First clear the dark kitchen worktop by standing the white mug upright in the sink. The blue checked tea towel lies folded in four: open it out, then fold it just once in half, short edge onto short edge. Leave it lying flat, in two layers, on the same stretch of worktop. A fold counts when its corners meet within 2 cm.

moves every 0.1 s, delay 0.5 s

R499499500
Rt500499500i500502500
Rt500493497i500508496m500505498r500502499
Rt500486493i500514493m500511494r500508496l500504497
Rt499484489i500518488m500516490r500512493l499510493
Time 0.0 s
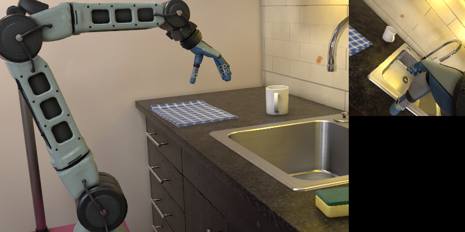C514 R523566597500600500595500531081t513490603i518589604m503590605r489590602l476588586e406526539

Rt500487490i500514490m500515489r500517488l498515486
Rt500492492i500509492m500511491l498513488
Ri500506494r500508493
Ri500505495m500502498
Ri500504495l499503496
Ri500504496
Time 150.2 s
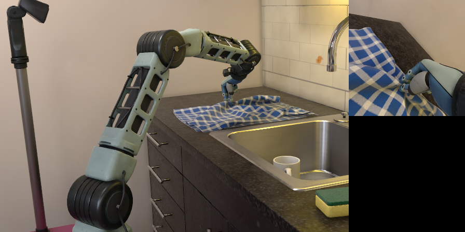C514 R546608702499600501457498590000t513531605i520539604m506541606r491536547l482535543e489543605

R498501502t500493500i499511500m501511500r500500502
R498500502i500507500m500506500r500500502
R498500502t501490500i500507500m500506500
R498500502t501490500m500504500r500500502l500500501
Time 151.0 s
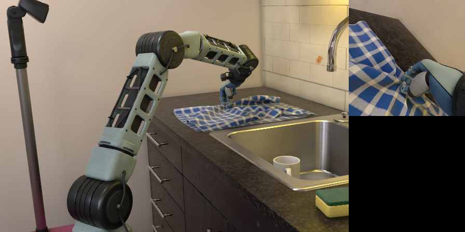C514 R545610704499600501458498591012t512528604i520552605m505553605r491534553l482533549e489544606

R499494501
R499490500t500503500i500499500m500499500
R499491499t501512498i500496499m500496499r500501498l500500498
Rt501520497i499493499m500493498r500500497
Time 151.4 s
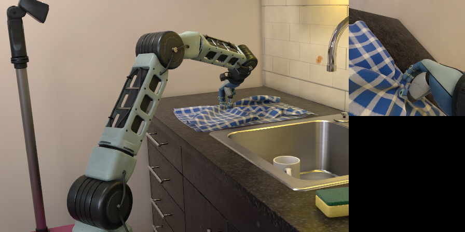C514 R544610705499600501458498591028t513518603i520558605m505558605r491534555l482533550e489545607

Rt500501500i500501500m500500501r500500501l500500501
Ri500504501m500504501r500500502l500500501
Rt499492502
hold
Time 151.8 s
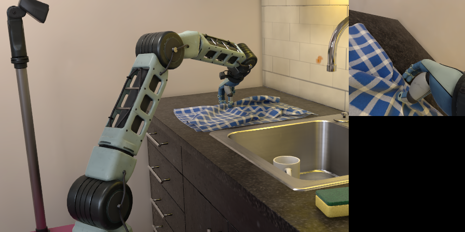C514 R544608706499600501458498591031t513515604i520559605m505559605r491533555l482533550e489544607

hold
hold
R509481502501501499500t500498500i500502500m500503500
R521465505502502498500t500490500i500511500m500511500
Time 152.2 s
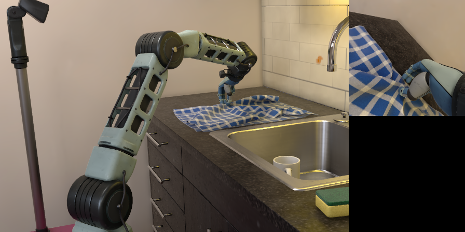C514 R544608706499600501458498591025t513521604i520558605m505558605r492534555l482533550e489544607

R533472508505505497500t500489500
R541487511507508495500t500492500
R545494512508509494500
R546495511509509494500
R546497511509509494500
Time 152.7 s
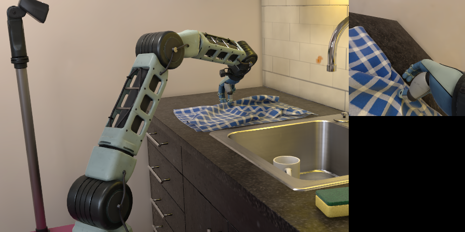C514 R547602707500600502459498591031t512518605i520561605m505561605r492534556l482533550e491546607

R546497512508509494500e519522510
R547497512508509494500e521525512
R543497511508509494500
R526498506
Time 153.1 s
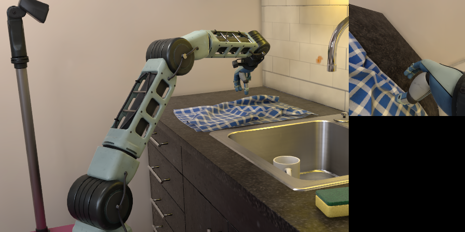C514 R563597712507599511468492594049t512508605i520570605m505570605r492534556l482533550e497551609

R508498502502502499500
hold
hold
R497501497500508501500t500496500i500504500m500504500
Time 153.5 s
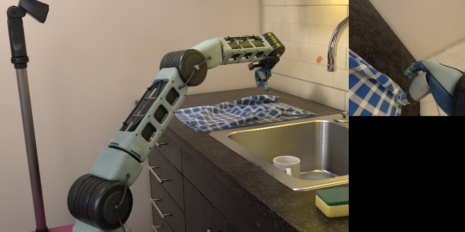C514 R587596718518596522481481596050t512508605i520570605m505570605r492534556l482533550e509563614

R495502495500515503500t500488500i500513500m500513500
R494501494500518504500t500482498i500518499m500519500
R496503493499519505500t500486498m500514500
R495502494499518505500
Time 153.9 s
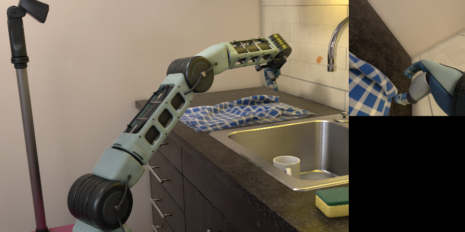C514 R591595719521595525484478596050t512508605i520570605m505570605r492534556l482533550e510565615

R495501494499518504500
R494502494499519504500
R494502494500519505500
R495502494500518505500
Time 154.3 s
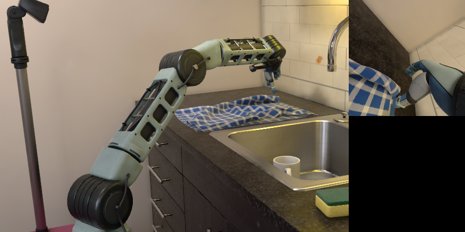C514 R590597717521596520507479597079t512494604i520586605m505586605r492534556l482533550e501557615

R496502494499518504500
R495502494499518504500e477503517
R495503494499519504500e478505518
R495502494499519504500e481506516
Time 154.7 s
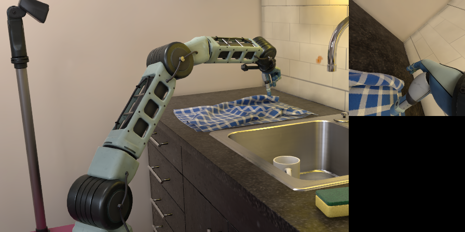C514 R588599715518598513535482592081t512490603i520589604m505589605r492534556l482533550e492554617

R495501493499518505500e484508515
R495502494499518505500
R495503494499519504500
R496503494499518504500
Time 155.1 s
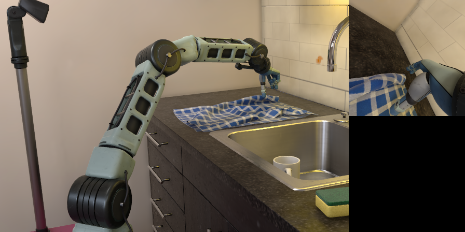C514 R586601712513599508561486578081t512489603i520589604m505589605r492534556l482533550e482554623

R496504495499517504500
R497508495500514504500
R496513498500509503500
R496513506499504501500
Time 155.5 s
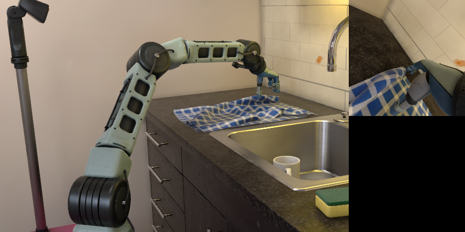C514 R584602709508600503581492558081t512489603i520589604m505589605r492534556l482533550e476558630

R496510516
R495505523
R494501526
R494498527
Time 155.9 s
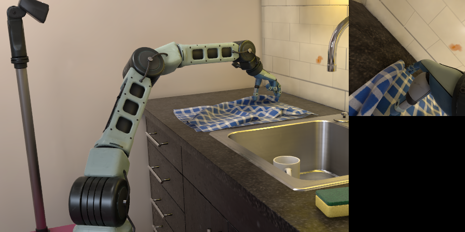C514 R583606707502600501593498538081t512489603i520589604m505589605r492534556l482533550e473562635

R494498527
R495492524
R496485519
R497475509
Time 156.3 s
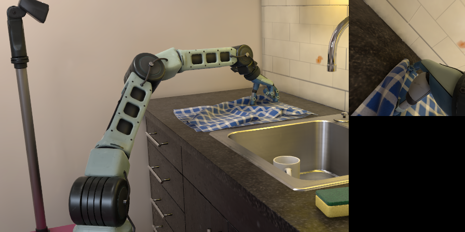C514 R581610716502600500593499536081t512489603i520589604m505589605r492534556l482533550e475569640

R499469500
R500478497501500500500
R500492498
hold
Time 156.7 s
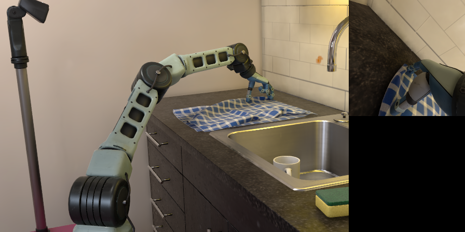C514 R579608727502600500593499536081t512489603i520589604m505589605r492534556l482533550e482577642

R499498499
hold
hold
hold
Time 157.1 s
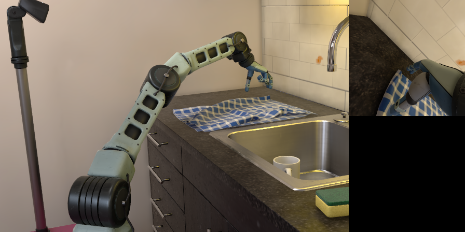C514 R579599728502600500593498536081t512489603i520589604m505589605r492534556l482533550e486577641

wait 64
R507498480500497500500t500511501i500491501m500494500e487485495
R514498460500493500500t500517501i500485501m500488500
R517497452501492499500t500515501i500486500m500488500
R517499454500492499500t500507500i500495500m500489500
R516499455500492500500t500503500i500497500m500495500
R517498453500492500500t500502500i500498500m500499500
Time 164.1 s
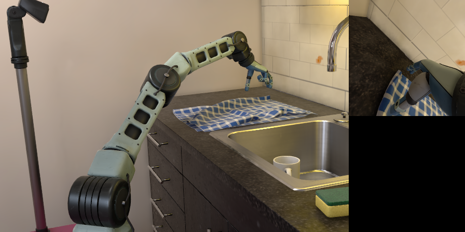C514 R580599725501600500593498537081t512492603i520586605m505588605r492534556l482533550e484574640

R517498453500492499500t501507500i500495500m500499500r500500499e505476473
R517499455500492499500t501500500i500499500m500498500r501500500e507479474
R517499454500492500500t500498500r500500501e511481472
R516499454500492500500r500500501
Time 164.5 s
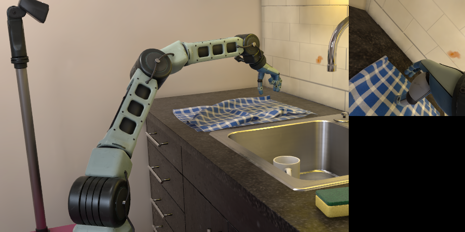C514 R588599705502600501587498549055t512506604i520574605m505574605r492534556l482533550e480559630

R515503458500493500500
R514507460500494500500
R510512467
R508515473
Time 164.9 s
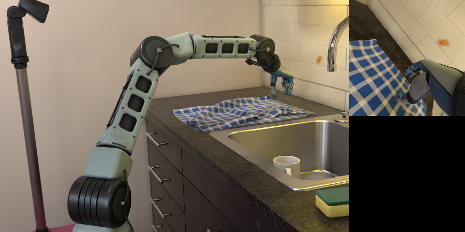C514 R596599685502600502580497559051t513508604i519571605m505572605r492534556l482533550e483549617

R503509486
R500502496
hold
hold
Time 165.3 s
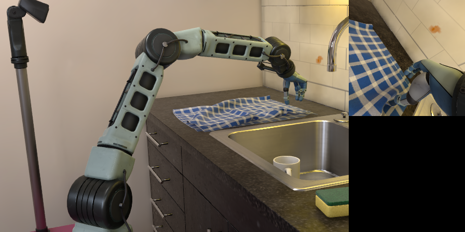C514 R602603668503600502575497566053t513507604i520572605m505572605r492534556l482533550e488544607

R500506499
R499513499
R499513499
R499507500t500498500i500502500m500502500e500502504
R501503500500503500500
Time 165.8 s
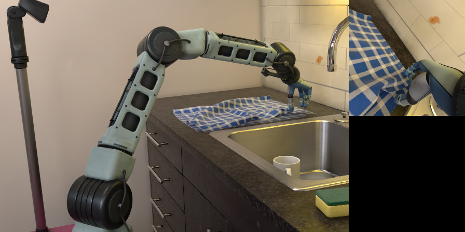C514 R603605665502600502575497566053t513507604i520572605m505572605r492534556l482533550e489543605

R502500500500505500500t500497500i500504500m500504500
R502500500501506499500t500497500
R502500500501506499500t500496500i500503500m500503500
R502500499500506500500t501496500i500503500m500503500
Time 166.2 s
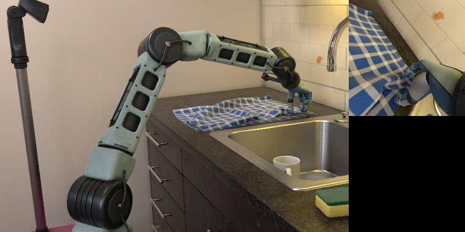C514 R603610664502600502575497566053t513506604i520572605m505572605r492534556l482533550e489544606

R501500499500506500500t501495500i500503500m500503500
R501500500500505500500t501495500i500503500m500503500
R502500500500504500500t501495500
R501499499
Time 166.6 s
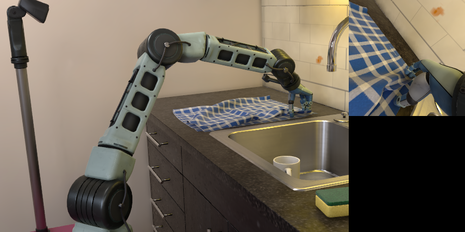C514 R604611665503600502580496560060t512503604i520576605m505576605r492534556l482533550e488545609

R499496499500501499500
R499488500t500499500
R499482500t500502500
R499487499t500503500
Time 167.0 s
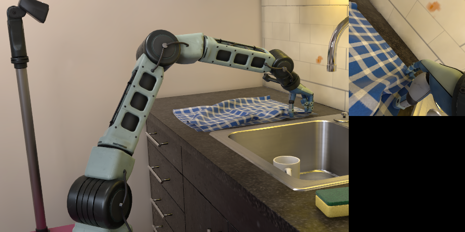C514 R605611665503600502585497553068t512498604i520579605m505579605r492534556l482533550e487547611

R499494499
hold
hold
R483486494t499505500i500496500m500496500
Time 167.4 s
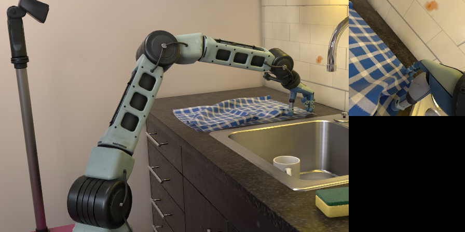C514 R606608665503600502585496552072t513496604i520580605m505580605r492534556l482533550e486546611

R465475487500501500500t499513500i500488500m500488500
R456479482501503499500t500513500i500488500m500488500e457474482
R454492480501505498500t500512500i500488500m500488500
R451497478501506498500t500502500i500499500m500499500r500500499
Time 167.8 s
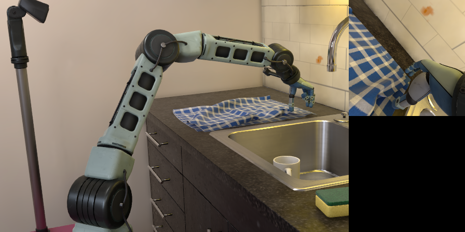C514 R605606665503600502585496552069t513498604i520580605m505580605r492534556l482533550e486546611

R452499477501505498500t501513498i500494499m500494498r500500498l501500499
R457499479500505498500t500503500i500495500m500495500r500500499l501500500
R459499481500505499500t500503500m500496500
R462500483501504499500t500505500i500497500m500498500
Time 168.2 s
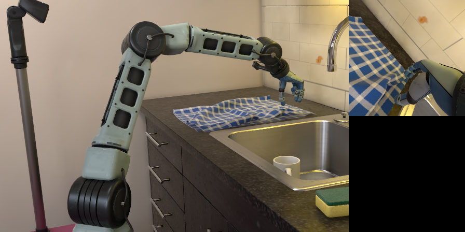C514 R591599659505600503587495549045t513510604i520568605m505568605r492534556l482533550e469535603

R467500484501504499500t501518496i499492498m500492498r500500498l500500498
R468499486500504499500t500503500i500498500m500498500r500500501l500500501
R468499486500503499500t500493501i501503501m500502501
R468500486500503499500t499489502e465500493
